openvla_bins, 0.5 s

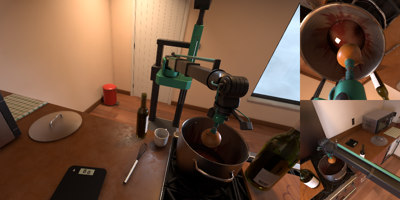R 246 123 537, -9 86 51, -83 21 -52, 0. Camera 599, 9 -86 -51

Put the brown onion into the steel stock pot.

138 205 167 128 128 128 0
